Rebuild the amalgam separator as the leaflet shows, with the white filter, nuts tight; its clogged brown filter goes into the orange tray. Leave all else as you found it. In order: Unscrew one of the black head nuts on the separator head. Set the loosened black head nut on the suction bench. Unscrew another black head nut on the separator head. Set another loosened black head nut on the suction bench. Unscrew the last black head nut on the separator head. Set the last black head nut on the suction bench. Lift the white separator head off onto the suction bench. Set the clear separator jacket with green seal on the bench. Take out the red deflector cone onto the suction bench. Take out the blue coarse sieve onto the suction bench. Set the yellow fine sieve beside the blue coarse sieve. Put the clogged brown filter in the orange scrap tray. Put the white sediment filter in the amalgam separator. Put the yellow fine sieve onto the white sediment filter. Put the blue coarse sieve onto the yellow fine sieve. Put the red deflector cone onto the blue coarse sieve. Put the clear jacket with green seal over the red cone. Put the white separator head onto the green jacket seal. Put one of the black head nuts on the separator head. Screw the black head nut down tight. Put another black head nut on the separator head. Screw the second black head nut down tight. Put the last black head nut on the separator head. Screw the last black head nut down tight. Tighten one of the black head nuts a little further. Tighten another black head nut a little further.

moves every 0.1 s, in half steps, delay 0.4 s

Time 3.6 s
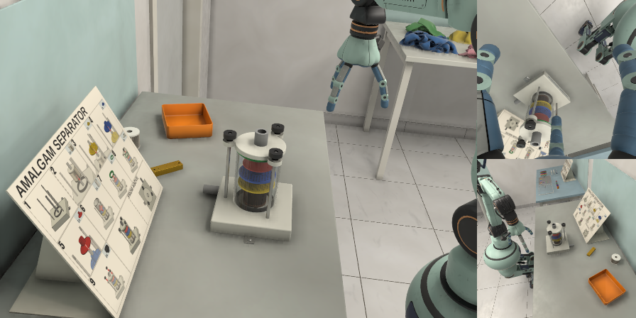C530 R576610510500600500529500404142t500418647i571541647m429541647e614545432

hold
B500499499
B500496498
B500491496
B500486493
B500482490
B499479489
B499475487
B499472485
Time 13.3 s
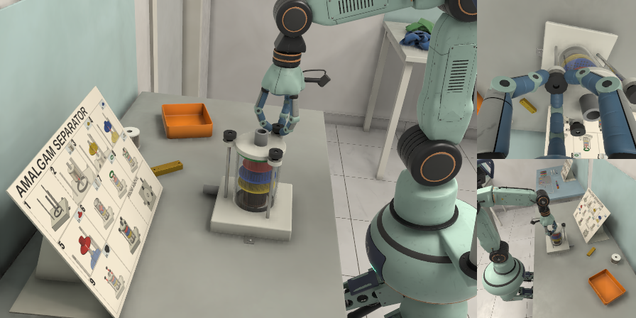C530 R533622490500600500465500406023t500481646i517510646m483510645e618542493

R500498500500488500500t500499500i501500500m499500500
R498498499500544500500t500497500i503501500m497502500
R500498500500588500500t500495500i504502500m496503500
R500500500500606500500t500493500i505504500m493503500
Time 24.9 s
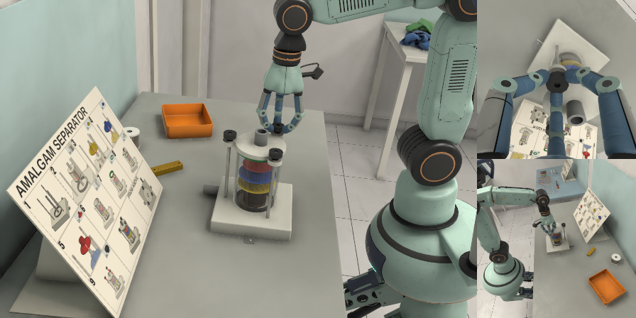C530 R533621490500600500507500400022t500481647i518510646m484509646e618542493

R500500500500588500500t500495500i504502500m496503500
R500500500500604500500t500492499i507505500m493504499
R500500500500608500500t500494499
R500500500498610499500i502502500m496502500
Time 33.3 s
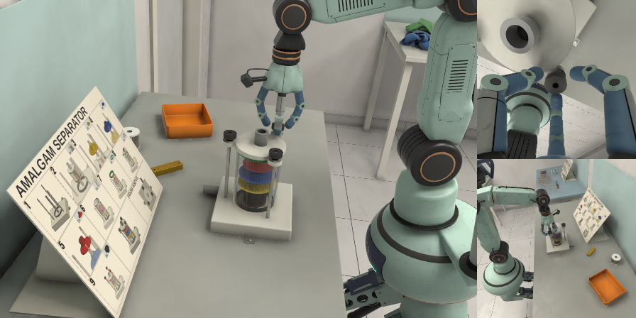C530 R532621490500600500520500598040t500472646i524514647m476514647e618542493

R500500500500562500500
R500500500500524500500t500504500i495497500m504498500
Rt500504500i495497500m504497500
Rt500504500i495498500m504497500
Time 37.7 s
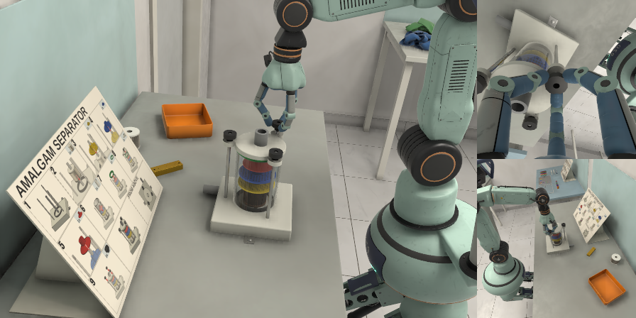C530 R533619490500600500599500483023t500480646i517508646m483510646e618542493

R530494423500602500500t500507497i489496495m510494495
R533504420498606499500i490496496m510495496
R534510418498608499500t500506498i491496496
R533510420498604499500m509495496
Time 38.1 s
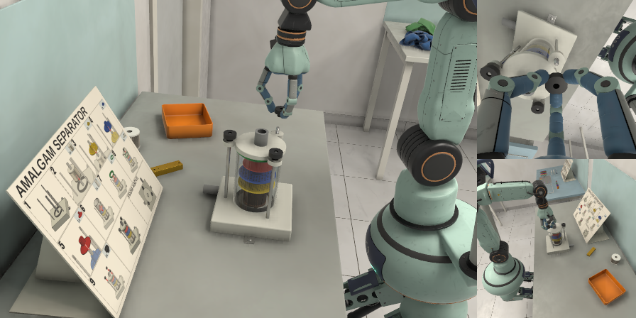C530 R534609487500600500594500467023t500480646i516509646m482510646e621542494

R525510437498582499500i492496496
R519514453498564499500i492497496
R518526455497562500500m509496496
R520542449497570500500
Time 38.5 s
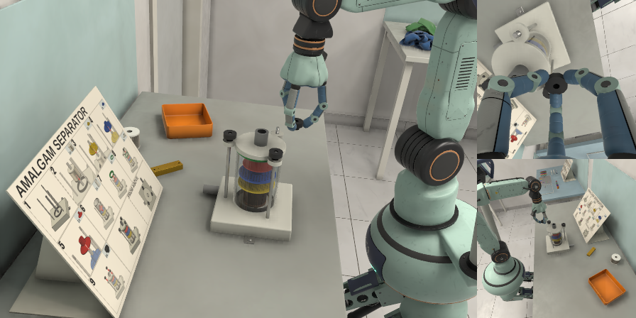C530 R541609469500600501542501409024t500480646i516510646m481510647e623542498

R525560440498580499500
R525576437498584499500
R522590445500576500500
R518598455497564500500
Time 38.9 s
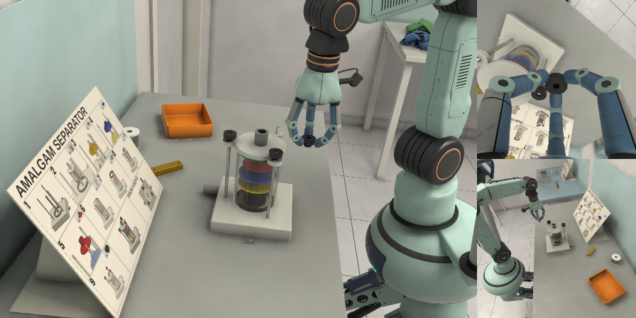C530 R546613457500600501488501401024t500480646i516510646m481510647e621542501

R514600465497556500500
R512604471499558502500
R507608482499562502500
R502606494497562500500
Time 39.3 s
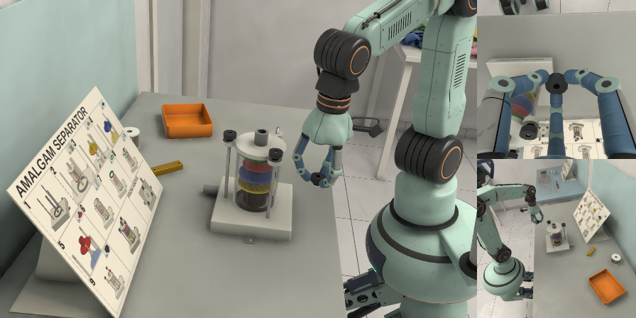C530 R551629444500600501434501425024t500480646i516510646m482510647e614543498

R500588500497552500500
R499570502499540502500
R499548502500522500500
R500528500
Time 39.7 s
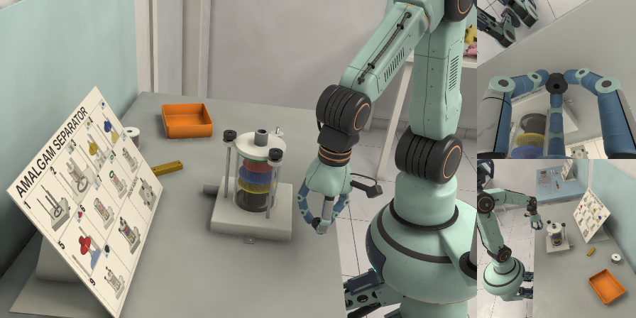C530 R554652438500600501408500461024t500480646i516510646m482510647e605544491

R502514501t500505498i493497497
hold
hold
hold
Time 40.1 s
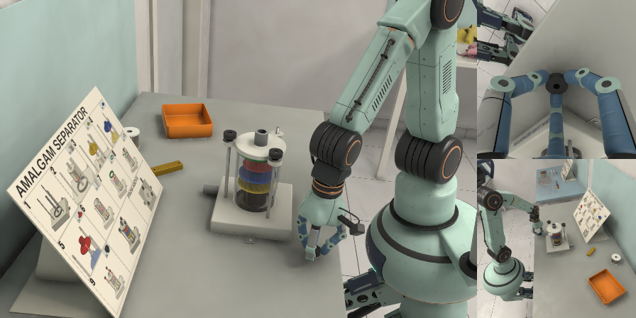C530 R554668438500600500400500490024t500480646i516510646m482510647e598546484

Rt500502499i496498499m504498499
Rt500501500i499500500m500500501
R500502500500500500500t500498500i502501500m498501500
R499496502t500496500i504502500m496502500
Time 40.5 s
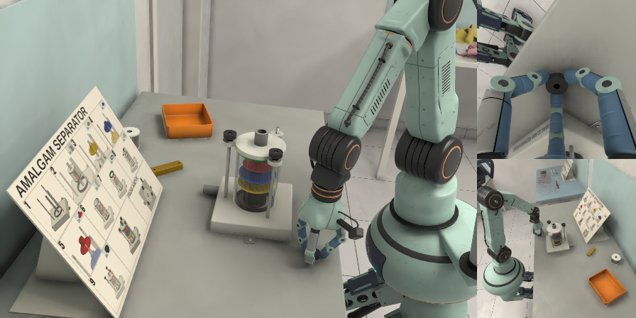C530 R554669438500600500400500491024t500480646i517510646m482511646e597547484

R499468502500502500500t500490500i509505500m492505499
R499434502500506500500t500490500i509505500m492505500
R496410505500516500500t500493500i506504500m495503500
R492398506500528500500
R489396506500536500500
R487398509501538498500
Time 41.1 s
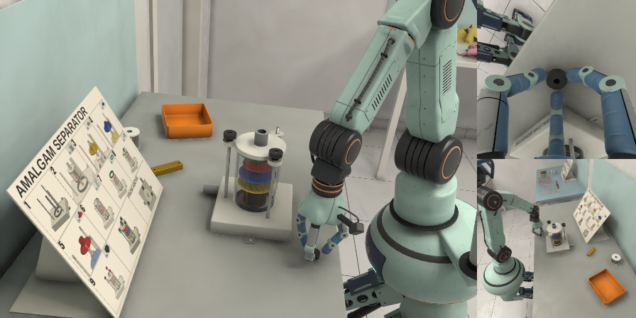C530 R554664438500600500400500492037t500474646i522513646m477514646e599546485

R481400516501542498500
R475406520501546498500
R469410526500554500500
R464420530500558500500
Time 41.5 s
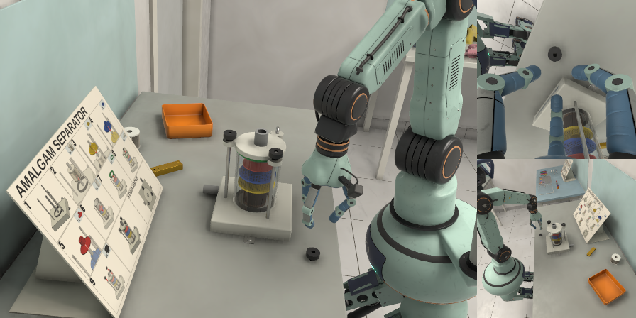C530 R552642439500600500401500514046t500469646i527516646m473516647e608543494

R466438527501552498500
R471456525503548500500
R460464534502564501500
R446468544500582500500
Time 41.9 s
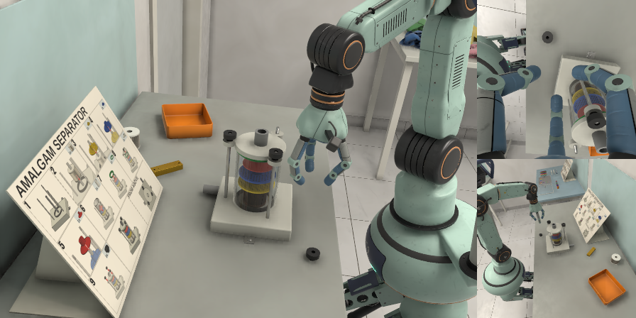C530 R546622444500600499413500549046t500469646i527516646m473516647e613543497

R438478550501594498500
R437490551503600500500
R437496551502600501500
R437496551502600501500
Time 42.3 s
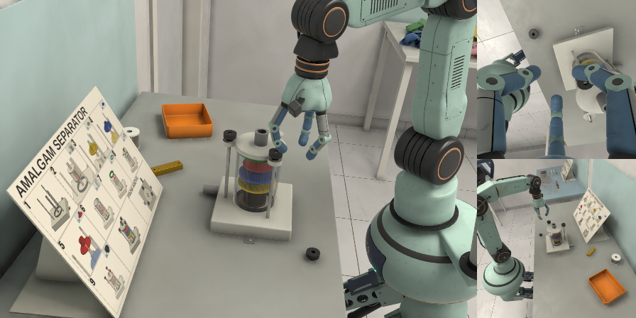C530 R538612451500600499445500583046t500469646i527516646m473516647e613543496

R436496553502602501500
R436496553502602501500
R439498553502600501500
R441506550502596501500
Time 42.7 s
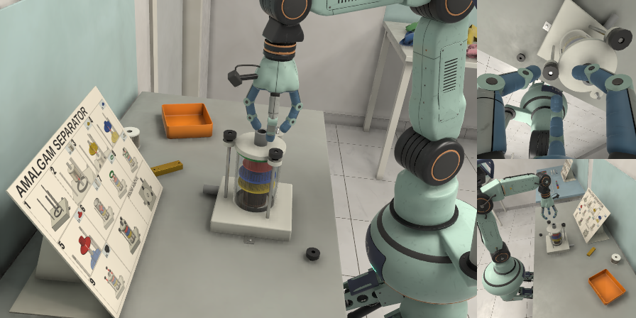C530 R524609463501600499517501599046t500469646i527516646m473516647e606544492

R457536537502570501500
R477566520502538501500t500503500i498498500m502498500
R492564506502516501500t500504499i495497498m505497498
R499546502t500504500i496498500m504498500
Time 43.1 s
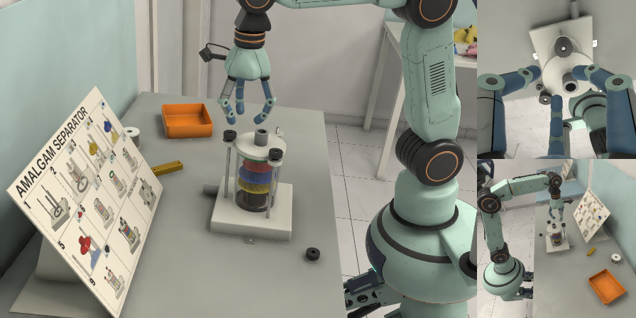C530 R510608474500600499581500559046t500469646i527516646m473516647e597546490

R502524501t500504500i496498500m504498500
Rt500503501
Rt500504501i497498501m503498501
Rt500504500i497498500m504498500
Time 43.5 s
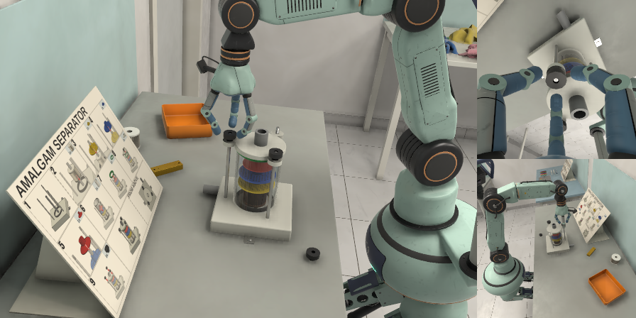C530 R505620478500600500594500535040t500472646i524514646m476514646e591548490

Rt500505500i496498500m504498500
Rt500505500i495497500m505497500
Rt500505500m500499500
Rt500499500i496497500
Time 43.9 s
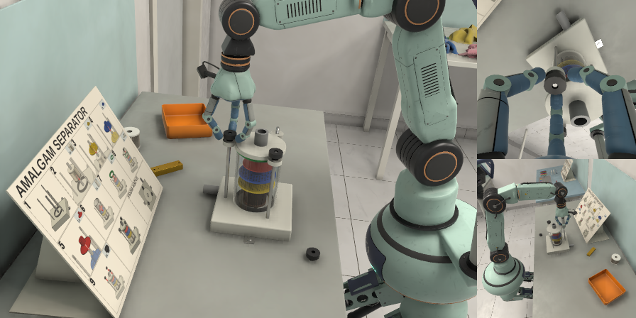C530 R505622478500600500594500535033t500476647i521512647m479512647e591548490

R500500500500492500500t500505498i496497498m506496497
R500500500500454500500t500511495i489493494m514492493
R498500499500412500500t500514494i486492492m517491492
R498500499500396500500t500514494i486491492m517491492
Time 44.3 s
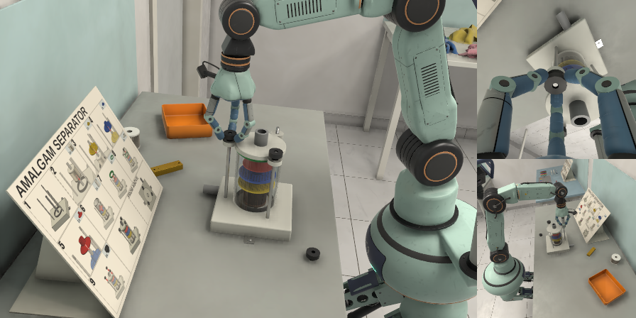C530 R505622478500600500594500535026t500479647i517510647m481511647e591548490

R500498500500392500500t500515493i484490490m518490490
R500498500500390500500t500516492i482489489m520488489
R503498500500390500500t500517492i481488488m521488488
R503498500500390500500
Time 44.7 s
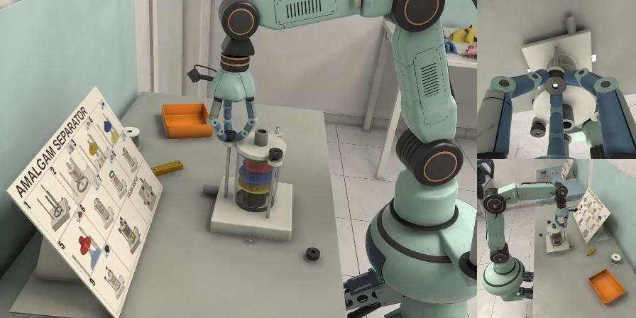C530 R505622478500600500569500572023t500480647i516510646m482510646e591548490

R502498501500390500500m520488489
R502498501500390500500
R502498501500392500500
R502498501500392500500
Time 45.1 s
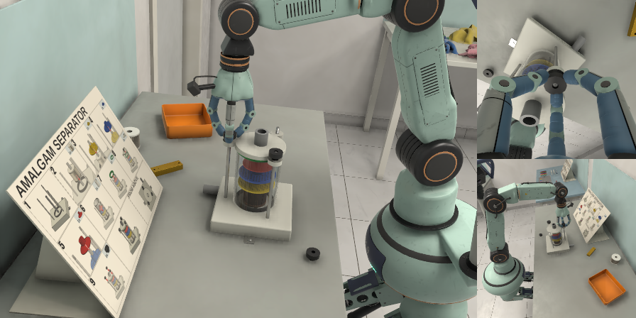C530 R505622478500600500493500600023t500480647i516509646m483510646e591549490

R502498504500392500500
R502498504500390500500
R502498504500390500500
R500498503502390501500
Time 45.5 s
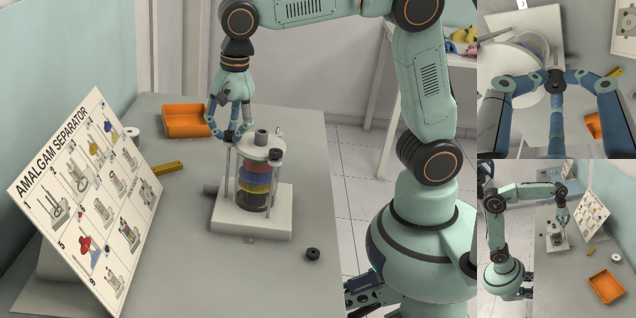C530 R505622478500600500421500561022t500480647i516509646m483510646e591549490

R500498503502392501500m518487489
R499498504500390500500
R499498504500390500500
R499498504502390501500
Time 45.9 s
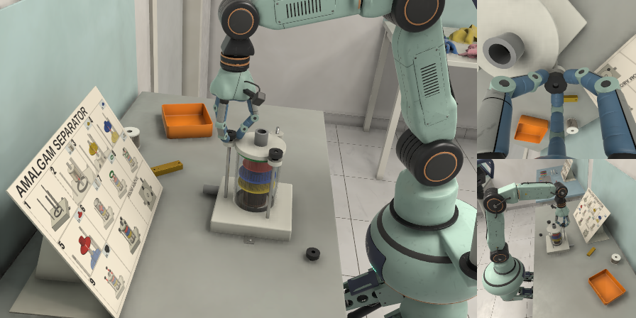C530 R505622478500600499402500482022t500480646i517509646m484511646e591549490

R499498504502390501500
R497498503500392500500
R497498503500392500500m517486489
R497498503502390501500
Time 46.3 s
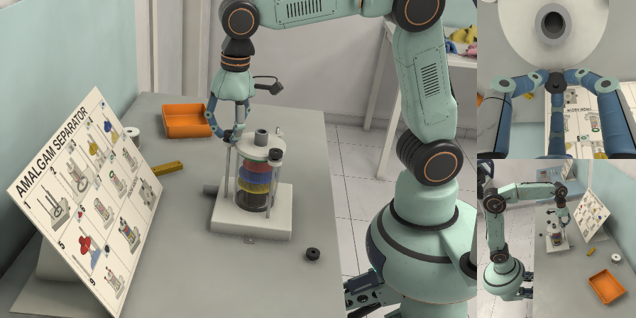C530 R506622478500600499447500415023t500481646i517509646m484511646e591548490

R497498503502396501500t500512494i485491491m513489492
R497498503500436500500t500504499i495497498m505496498
R496498502500488500500t500499500i501500500m500501500
R496498502500544500500t500496500i503501500m498502500
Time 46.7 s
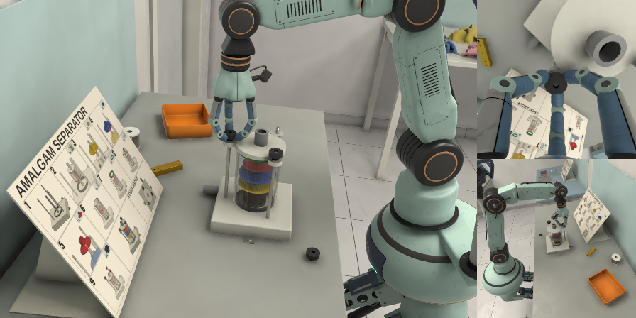C530 R506622478500600500527500404023t500481646i516510646m484511646e591549490

R499500502500588500500t500495500i504502500m496502500
R499500502500608500500t500493500i506503499m493501499
R500500500500610500500
R500500500500610500500i503502500
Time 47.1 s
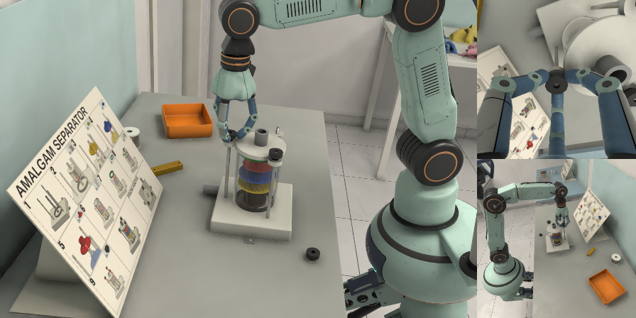C530 R505622478500600500556500417026t500480647i518511647m483513647e591549490

R500500500500610500500m499500500
R500500500500608500500
R500500500500610500500
R500500500500608500500
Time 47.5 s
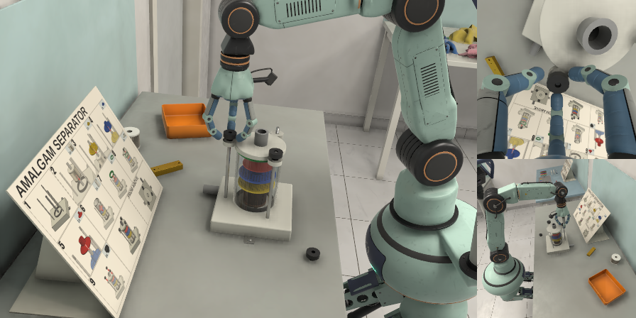C530 R505621478500600500479500402038t500473647i524513646m477514646e591549490

R500500500500608500500
R500500500500610500500
R500500500500608500500
R500500500500608500500
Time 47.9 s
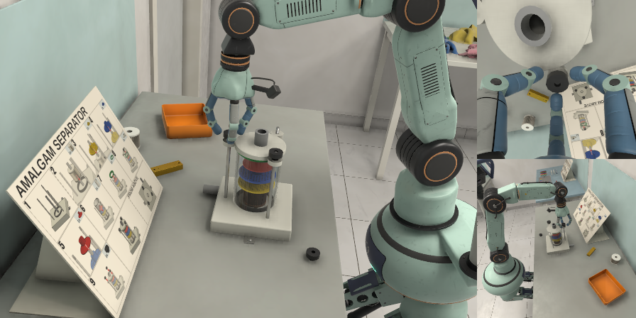C530 R505621478500600500414500450039t500472647i524514647m476514646e591548490

R500500500500608500500
R500500500500610500500
R500500500499610502500
R500500500499610502500
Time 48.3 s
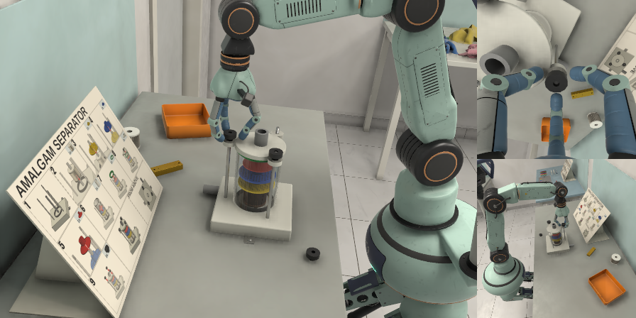C530 R505621478500600500404500529039t500472647i524514647m476514646e591549490

R500500500500610500500
R500500500500610500500
R500500500500610500500
R500500500500610500500
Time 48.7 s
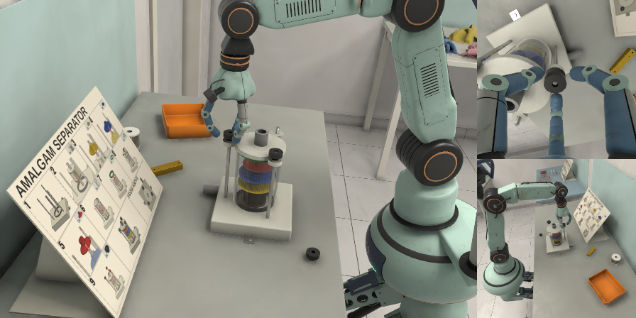C530 R505621478500600500458500591039t500472647i524514647m476514646e591549490

R500500500500610500500
R500500500500610500500
R500500500500600500500t500505500i496497500m503498500
R500500500500562500500
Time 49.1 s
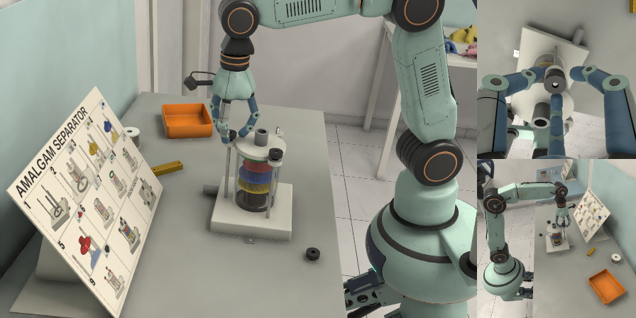C530 R505621478500600500539500592039t500472647i524514647m476514646e591549490

R500500500500522500500t500505500i496497500m503498500
Rt500505500i496498500m504498500
Rt500505500i496498500
Rt500505500i496498500m501499500
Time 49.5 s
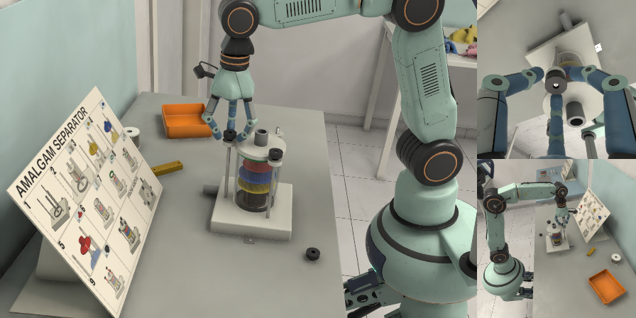C530 R505621478500600500592500539036t500475647i523513647m477513646e591549490

Rt500500499i496498500m499500500
R502500501500492500500t500502499i499500500m501499500
R502500501500454500500t500508496i492495496m509495496
R500500500500412500500t500514495i487492493m516492493
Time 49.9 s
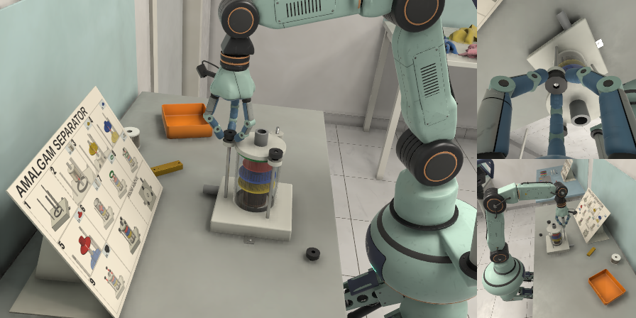C530 R505621478500600500594500535027t500480647i518510647m480512647e591549490

R500500500500394500500t500512495i489492494m514493494
R501500498500390500500t500513494i488491493m514492493
R502498501500390500500t500515494i486490492m516491492
R502498501500390500500t500516493i484489490m517490491
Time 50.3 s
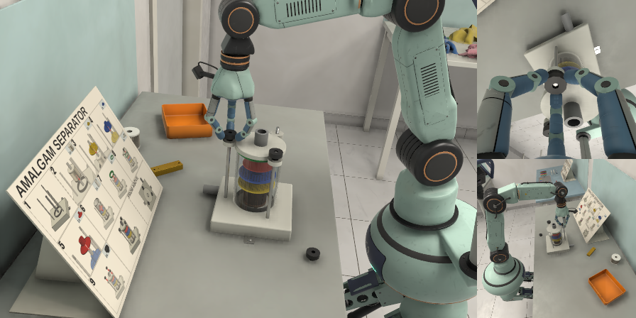C530 R505621478500600500582500557025t500480647i516510646m480511646e591548490

R502500501500390500500t500518492i483488489m519489490
R502500501500390500500t500518491
R502500501500392500500m518489490
R502500501500392500500i483488489
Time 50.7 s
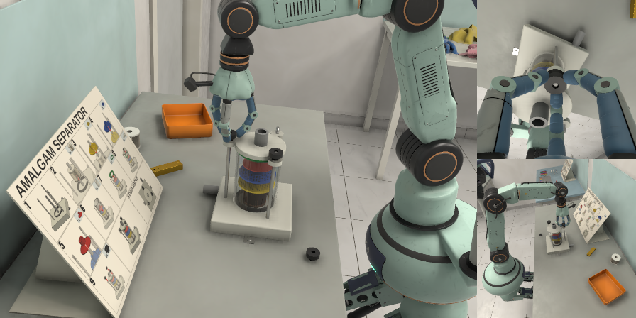C530 R505621478500600500514500599023t500481647i515509646m482511646e591549490

R502500504500392500500
R502500504500390500500
R500500503502390501500
R499500504502390501500
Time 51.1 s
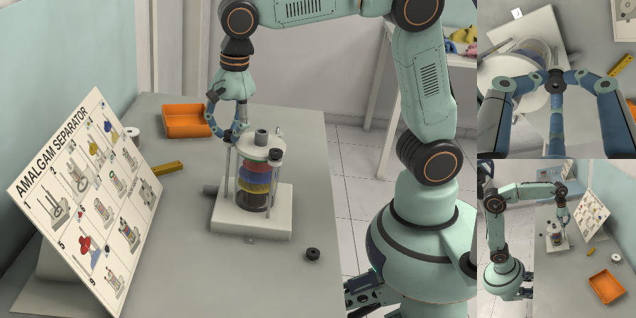C530 R505621478500600500436500577023t500481647i515509646m482511646e591549490

R499498504500390500500
R499500504500390500500t500517492i482487489m516488490
R499500504500392500500
R499498504502390501500
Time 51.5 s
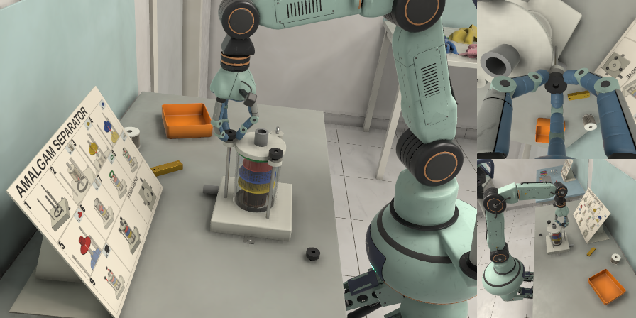C530 R505621477500600500400500503023t500481647i516509646m483511646e591548490

R496498505502390501500
R497498503500390500500
R497500503500392500500
R497500503502390501500m516487490
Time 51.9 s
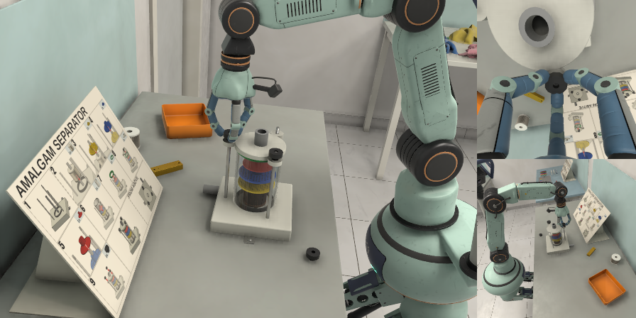C530 R506621478500600500431500428023t500481647i516509646m483511646e591549490

R497498503502392501500
R496500502500400500500t500513494i486489492m512489493
R497500500500436500500t500505498i495496498m504496498
R497500500499486502500t500499500i501500500m499501500
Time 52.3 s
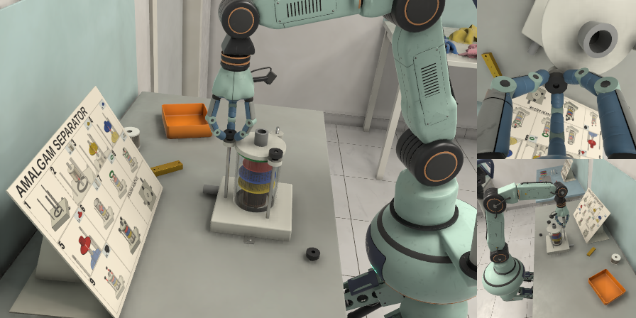C530 R506621478500600500507500400023t500481647i516509646m483511646e591549490

R497500500499544502500t500497500i503501500m498502500
R497500500500588500500t500495500i504502500m496502500
R498500499500606500500t500492500i507504500m493502500
R500500500500610500500t500494500i507505500m495501501
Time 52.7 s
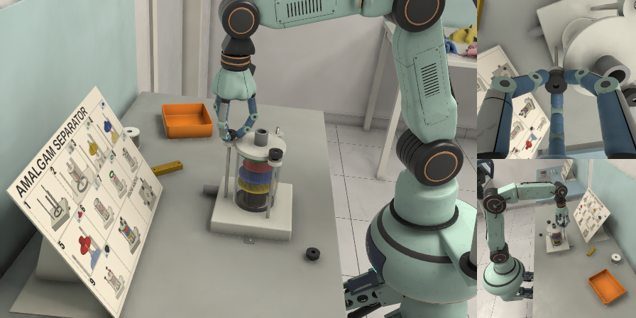C530 R506621478500600500561500421024t500481647i516510647m482511646e591549490

R500500500500608500500i504503500m498500501
R500500500500610500500i501501500
R500500500500608500500
R500500500500610500500
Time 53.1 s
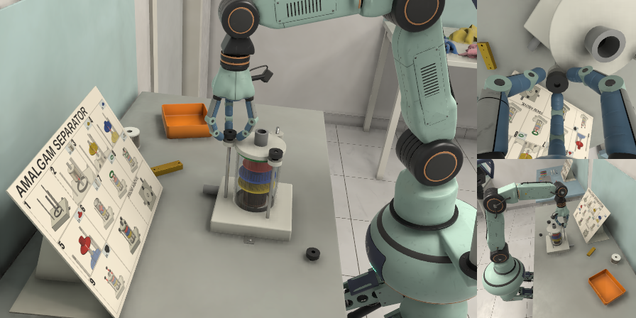C530 R505621478500600500500500400036t500474647i522512647m477514646e591548490

R500500500500610500500
R500500500500610500500
R500500500500610500500
R500500500500608500500
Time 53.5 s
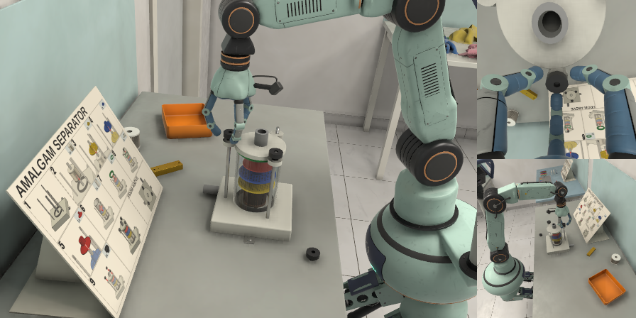C530 R505621478500600500426500432040t500472647i524514647m476514647e591548490

R500500500499608502500
R500500500499610502500
R500500500500610500500
R500500500500610500500
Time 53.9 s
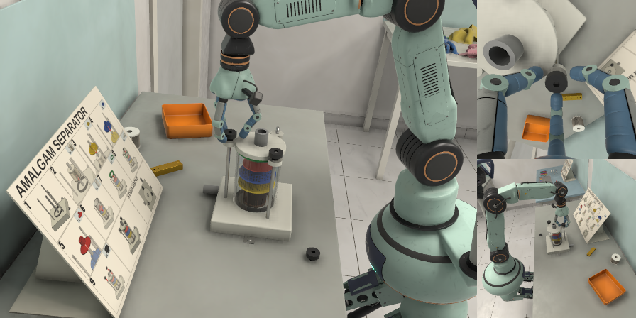C530 R505621478500600500400500509040t500472647i524514647m476514647e591549490

R500500500500610500500
R500500500500608500500
R500502500500608500500
R500502500500610500500
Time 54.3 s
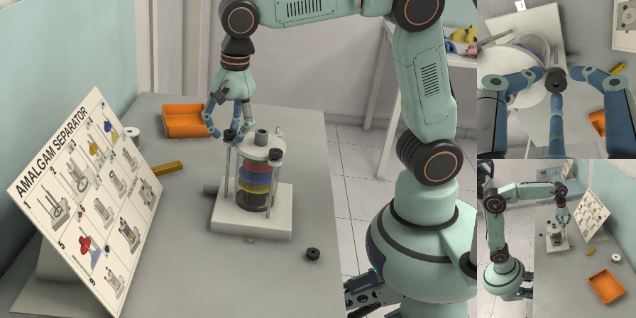C530 R505621478500600500440500580040t500472647i524514647m476514647e591549490

R500500500500608500500
R500498500500610500500
R500500500500610500500
R500500500500602500500t500505500i496497500m505497500
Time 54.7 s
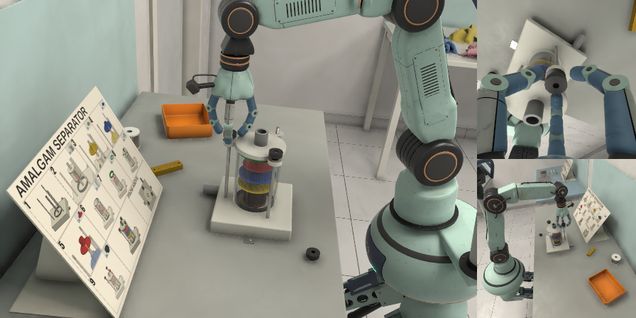C530 R505621478500600500519500598040t500472647i524514647m476514647e591549490

R500500500500564500500
R500500500500522500500t500505500i495497500m505497500
Rt500505500i495498500m505497500
Rt500505500i495498500m505497500
